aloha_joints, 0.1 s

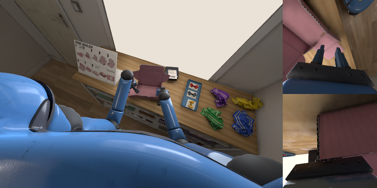R joints -24 4 87 -15 -50 22, 581 -43 28, 68 8 -73, -12 99 0, 13. L joints -3 5 110 -2 -107 47, 481 199 100, 13 2 -99, -69 72 -7, 37. Torso joints 757. Camera 91 16 824, 45 11 -88, 24 -97 0
[-0.060, 0.088, 1.911, -0.033, -1.870, 0.818, 0.39, -0.414, 0.078, 1.511, -0.260, -0.880, 0.389, 0.14, 0.757]

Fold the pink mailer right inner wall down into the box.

[-0.069, 0.078, 1.927, -0.021, -1.900, 0.937, 0.43, -0.375, 0.060, 1.511, -0.224, -0.834, 0.331, 0.09, 0.757]
